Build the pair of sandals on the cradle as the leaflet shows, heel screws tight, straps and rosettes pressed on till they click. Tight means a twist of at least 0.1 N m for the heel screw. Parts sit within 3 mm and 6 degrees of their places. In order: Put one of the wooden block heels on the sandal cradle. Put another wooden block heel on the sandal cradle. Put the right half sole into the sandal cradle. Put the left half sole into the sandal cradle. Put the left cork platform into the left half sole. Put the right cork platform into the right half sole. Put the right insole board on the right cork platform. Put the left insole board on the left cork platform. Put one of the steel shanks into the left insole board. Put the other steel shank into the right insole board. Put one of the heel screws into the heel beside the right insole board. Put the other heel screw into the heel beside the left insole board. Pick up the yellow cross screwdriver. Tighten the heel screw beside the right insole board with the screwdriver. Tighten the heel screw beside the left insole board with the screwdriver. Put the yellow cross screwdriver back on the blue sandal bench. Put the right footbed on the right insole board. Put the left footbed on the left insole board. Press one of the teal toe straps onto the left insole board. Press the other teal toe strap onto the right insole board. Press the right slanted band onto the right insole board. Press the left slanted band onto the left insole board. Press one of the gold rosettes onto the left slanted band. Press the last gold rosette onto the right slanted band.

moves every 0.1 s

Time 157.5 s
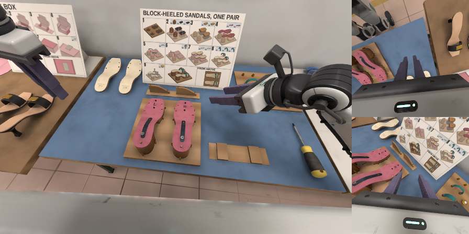C555 R541589337457565563581498558057e622579257 L415578321499600500404499528019e374522263 E503555

R544502519505511504500
R545502517506510505500
R546502514507509505500
R547502510507509504500
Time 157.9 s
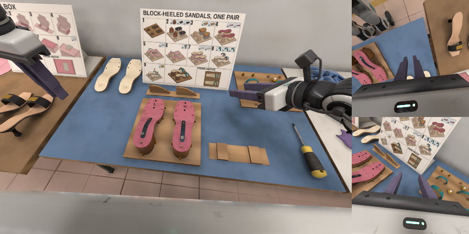C555 R560590345462556574589500546057e630574242 L415578321499600500404499528019e374522263 E503555

R548503505508509504500e511488458
R547503500509508505500e505496455
R545503495510506504500e495508453
R544505490510505504500
